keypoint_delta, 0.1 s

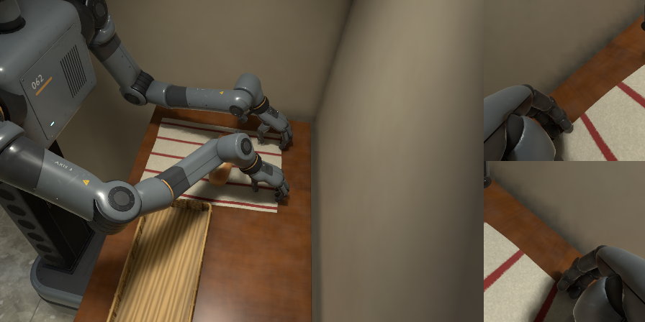R 147 926 656, 0 100 0, 100 0 -7, 48, tips 17 15 124, 26 79 125, 6 79 125, -16 80 121. L 171 922 847, 0 100 0, -99 0 17, 49, tips 17 -14 124, 26 -79 125, 6 -81 125, -16 -80 121. Base. Camera 943, 6 77 63, 100 -8 0

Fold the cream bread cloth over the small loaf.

R500501500503499501494499501t500501500i500500500m500500500r500500500 L499503500505501499496500501t500500500i500501500m500502500r500500500
